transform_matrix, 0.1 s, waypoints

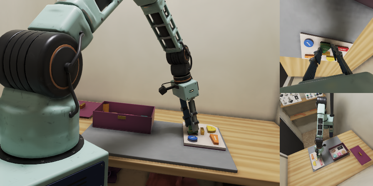R 664 32 65, 29 -16 -94, 47 88 0, 37. Camera -179 -395 397, 75 62 -24, 65 -76 7
matrix: -0.834 0.469 0.290 0.664 0.442 0.883 -0.157 0.032 -0.330 -0.003 -0.944 0.065; gripper: 0.037

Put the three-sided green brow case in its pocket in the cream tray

matrix: -0.834 0.469 0.291 0.665 0.442 0.883 -0.157 0.032 -0.331 -0.002 -0.944 0.057; gripper: 0.027
